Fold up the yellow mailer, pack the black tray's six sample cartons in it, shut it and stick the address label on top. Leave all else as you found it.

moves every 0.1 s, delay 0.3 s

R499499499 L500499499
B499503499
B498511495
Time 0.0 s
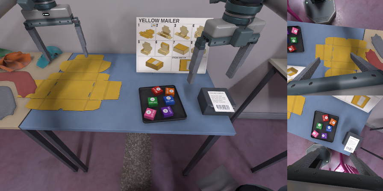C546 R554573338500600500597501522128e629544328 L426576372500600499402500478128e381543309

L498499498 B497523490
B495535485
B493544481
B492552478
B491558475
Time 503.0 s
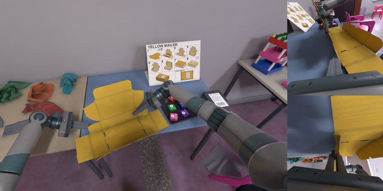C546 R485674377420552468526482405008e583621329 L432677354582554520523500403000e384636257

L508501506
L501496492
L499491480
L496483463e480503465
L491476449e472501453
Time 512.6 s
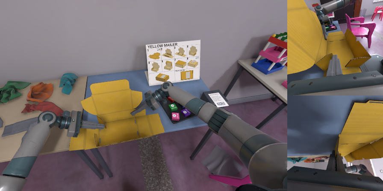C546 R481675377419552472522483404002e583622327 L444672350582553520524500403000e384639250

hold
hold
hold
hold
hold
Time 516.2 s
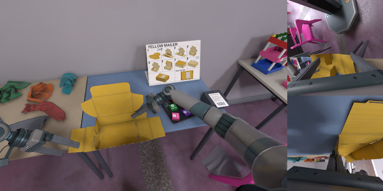C546 R482675372418552475520484403002e589624323 L415662313559580510419559509128e355616223

L501548508502503501500
L506543509
L512534509
L520518509
L525504508
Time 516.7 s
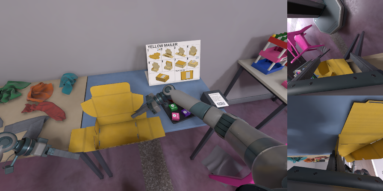C546 R482675372418552475520484403002e589624323 L413680314558581511420554527128e361623222

L521486506
L517473504
L512464503501501503500
L514462502501502505500
L519463501501505509500
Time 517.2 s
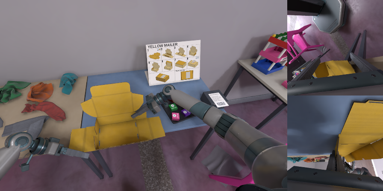C546 R482675372418552475520484403002e589624323 L421682317557581511420553526128e365627225

L523467502501507514500
L526476502500509519500
L528487503499510524500
L527496505498510527500
L525502506498508529500e528498570
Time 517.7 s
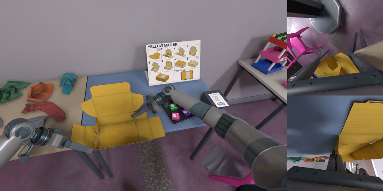C546 R482675372418552475520484403002e589624323 L429666318544590509414539533128e363624238

L522507506498505529500e526490569
L519510505499501527500e525485565
R502507495499499499500 L518508508500493522500e525485558
L518504511501486517500e525485551
L519500513502481513500e526484548
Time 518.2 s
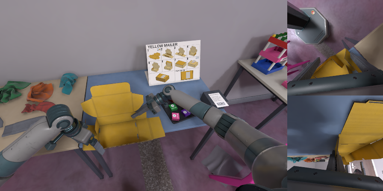C546 R482675372418552475520484403002e589624323 L439667320507600503409505541128e372624261

L521499513503481512500e529483546
L524496512504486514500e534478550
L526492510504493517500e539467557
R501507495501500499500 L527490508503498517500e542457560
R501507495503500500500 L527490508503500515500e543455555
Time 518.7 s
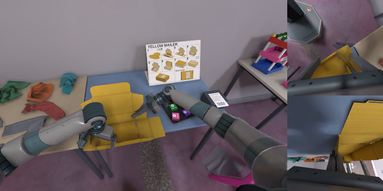C546 R482675371418551474520484403002e589624323 L448668326478597503404477517128e387615289

R501507494505500500500 L528494507502500508500e536464540
R501507494505500500500 L529500506500499500500e526474526
R501507494505501500500 L529508505499498491500e511482514
R501507495504501500500 L528513505498498486500e499487506
R500507495 L522514504498498484500e490490501
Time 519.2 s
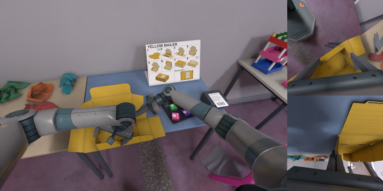C546 R482675371418552476521488403002e589625322 L458665329459591506410458515128e401601308

R500507495501500499500 L516512502498499485500e485496496
L508508501499499489500e487499495
hold
hold
hold
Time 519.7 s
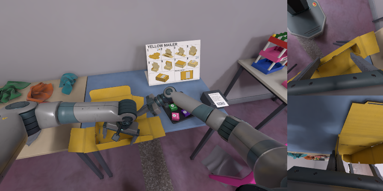C546 R482675370417552479521494402002e592625320 L469670331477597502404477514128e401595312

hold
R500507497494500498500 L500492498
R500507498489500497500 L500483496
R500507498489500497500 L500474495
L499470492e496477508
L496468484e493469509
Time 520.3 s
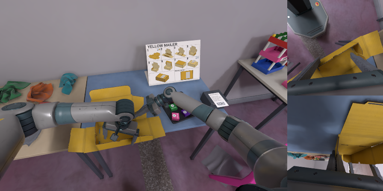C546 R482675371417552479521493402002e591625320 L469670331479598502403479513128e401595311

L491469475e487462508
L481472462500500499500e476465500
L471475454500500497500e463473489
L462484457500501491500e441487469
L456494468501503485500e422503445
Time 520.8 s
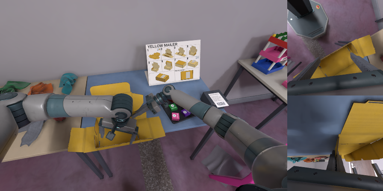C546 R482675371418551474520484403002e588624322 L468658326479598503403479513128e398585314

L453503482502504481500e411509425
L453509490503504479500e413504413
L453510495504504478500
L453511497504504477500
L452510497504504476500
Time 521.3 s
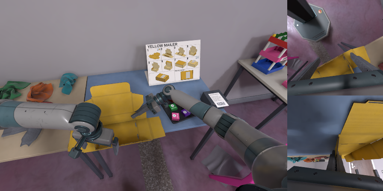C546 R482675371418552474520484403002e589624322 L450652310499600506401498516128e364580290

L451510497504504476500
L451509496505504476500
L453509496505504477500
L458507497505503480500
L466505499504503484500
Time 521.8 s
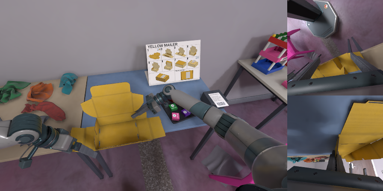C546 R483675371418552474520484403002e589624323 L429657309535593510408532524128e340574246

L477503501503502490500
L489501501502501495500
hold
hold
L501499499
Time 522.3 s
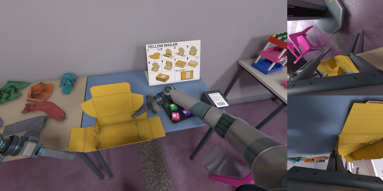C546 R483675372418552474520484403002e589624323 L413660308558580513420553530128e337571230

hold
L501503500
L501511502
L501523505
L500535508500501500500e506518519
L501544510e508522523
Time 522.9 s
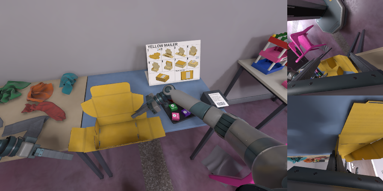C546 R483675372418552474520484403002e589624323 L413661308558580513421553530128e337572230

L500548510e509523524
L503544509500501500500
L508533509501501500500
L517520508502502500500
L526510506503503500500
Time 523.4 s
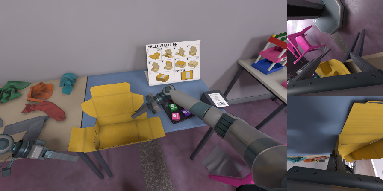C546 R483675371418552474520483403002e589624323 L413676311559580512421554531128e339579237

L532502505503503499500
L535496505503503499500
L534491505503502499500
L533489505502502499500
L530486504
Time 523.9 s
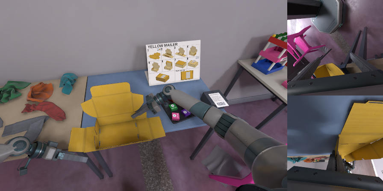C546 R483675371418552474520483403002e589624323 L422685315561579512423553536128e343587246

L526484504501501500500
L521481504501501501500e502494513
L516478503501501502500e501490513
L512478503500502504500e501489514
L509479503500502506500
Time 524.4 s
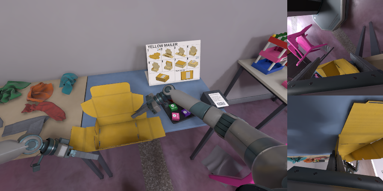C546 R483675371418552474520483403002e589624323 L435680317561578513425553539128e345587251

L508484503500502506500
L505490501
hold
hold
hold
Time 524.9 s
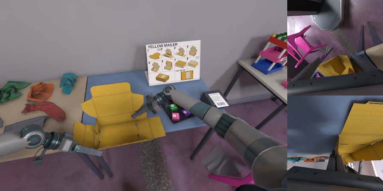C546 R483675371418551474520483403002e589624323 L439672319556582512422547540128e345583256

R500507495502500499500 L504499500500501504500
R500507495504500500500 L507498501499502510500
R500507495505500500500 L511497502497503517500
R501507495505500501500 L513496503496502522500
R501507495505500501500 L513496505496499524500
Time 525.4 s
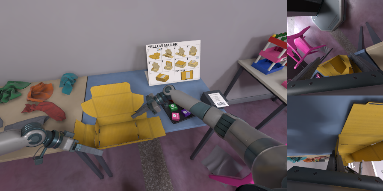C546 R483675371418552475520485403002e590624322 L440671319553584511420545540128e346583258

R501507495505500500500 L511497507496496525500
L509499509496492524500
L508499510497489524500
L508500510497487524500e548501556
L510499510497487523500
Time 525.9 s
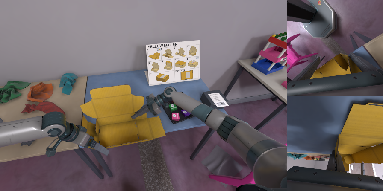C546 R482675371417552479520493402002e592625320 L444670321523597505409519537128e358583280

L512497510499489521500
L515494509501491519500
L517492508502494516500
R500507497500500499500 L518492506502496515500
L517493505502498512500
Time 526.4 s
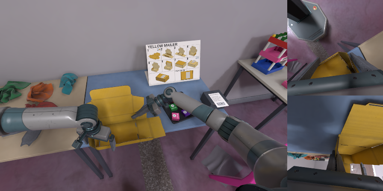C546 R482675370417552479520494402002e592625320 L448670325489599502402488519128e378584302

L514494505502500510500
L509496504501501506500
hold
L502499501501500501500
hold
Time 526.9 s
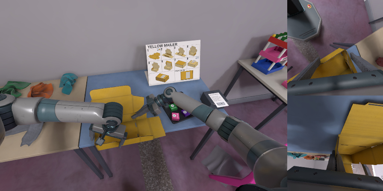C546 R482675370417552479521494402002e591625320 L455668327469595504406469514128e394585312

hold
hold
L506499501500500500500
L511499501
L518500503500500499500
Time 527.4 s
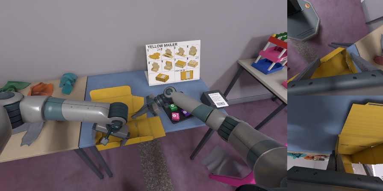C546 R482675370417552479521494402002e592625320 L456667328468595504407467514128e396585313

L521501503500499497500
L522504504500499493500
L520508504499498490500
L516510503499499490500e495506496
Re500501500 L513510502499499491500
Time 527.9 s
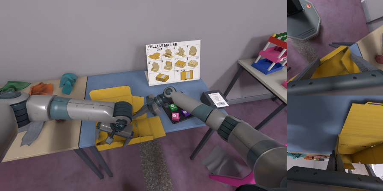C546 R482675370417552479521494402002e591625320 L461667329469595503406468513128e401586315

R500507497 L508507502500499494500
hold
hold
hold
L502503500500499497500
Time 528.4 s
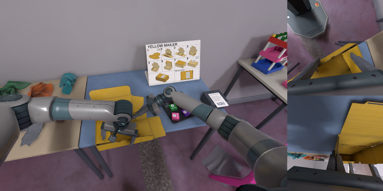C546 R482675370418553479521494402002e592625321 L468671330480598502403480512128e399588314

L504507500500499495500
L504513499499498494500
L502517499499498495500
L498518498
L495515497500500499500
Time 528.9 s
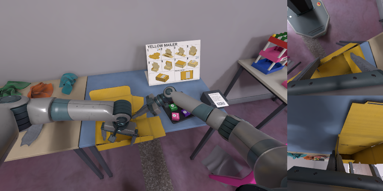C546 R482675370418553479521494402002e592624321 L468671330482598501402482511128e398589313

L495510496500503499500
L496505495500507498500
L496501490500517497500
L494498485499528495500
L487497480497540494500e471483491
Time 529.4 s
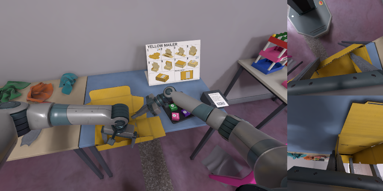C546 R482675370418553479521494402002e592624321 L468678329486599501402486512128e396593310

L480496479496550493495e464476488
L473496482495556494500
L469496486494559495489
L467498492496560498500
L468499498498560500487e479468494
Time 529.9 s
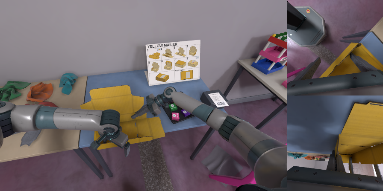C546 R482675371417552480519494402002e592625320 L463677322496600503422495563123e383586305

L470500504499560501500
L474499509500560501487
L478499513500561500500
L481499515500561500488
L485499517500560500500
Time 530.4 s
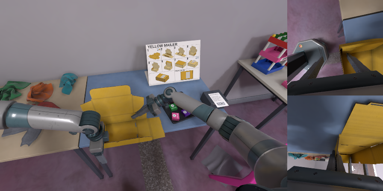C546 R482675371417552480519494402002e593625320 L450677320500600500504500600086e374573302

L490500517500557501490e508478510
L494500516500550501500
L497500513500542501494
L497500508500530500500
L498500505500520500500
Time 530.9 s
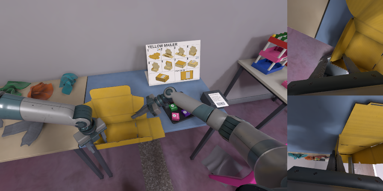C546 R482675371417553480520494402002e593625320 L443677327500600501582500557064e375563305

L498500502500510500500
L499500501500504500478
L500501500
L500502499500500500488
hold
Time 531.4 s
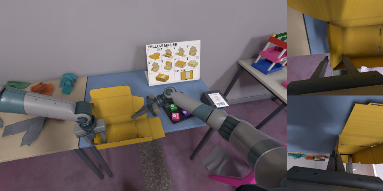C546 R482675371417553480520494402002e592625320 L442677330500600500597500524058e376561306

L501500500500500500490e498507498
L501499500500500500490
L501497501500499500490
L502496501500499501490
L502495501500499501491
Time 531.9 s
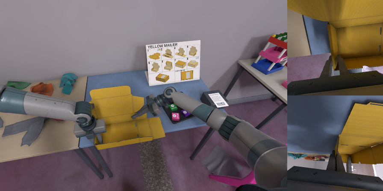C546 R483675371417553480520494402002e593625321 L441677330500600500598500522020e375562305

L502494501500499501492
L502494502500499500493
L503495502500499500494
L504496503501499500495
hold
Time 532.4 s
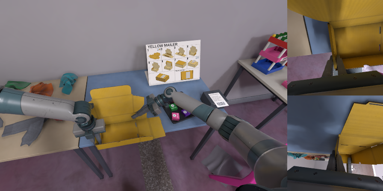C546 R483675371417552479520494402002e593625320 L441676329500600500598500522013e375561305

hold
hold
L501502503502499498506
L500506502
L499510502
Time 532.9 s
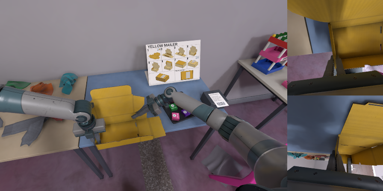C546 R483675371417551479521494402002e593625320 L441675329498600499597502522009e376560306

L500511502
L500512502
L501515502
L501517502
L501518502
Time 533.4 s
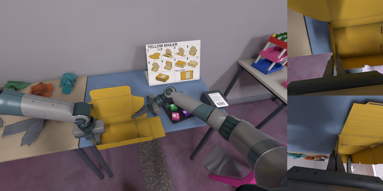C546 R482675371417553480520494402002e592625321 L440677330499600501598500522010e375562305

L501516501500499499500
hold
hold
hold
hold
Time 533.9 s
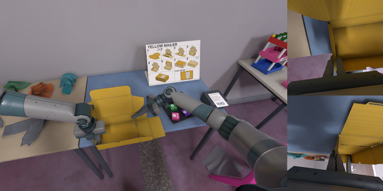C546 R482675371417553480520494402002e592625321 L440680330499600500598501521010e376564306

hold
R500507497499500500530 L501508499500498499490
R499507496
R498503498 L501508499
hold
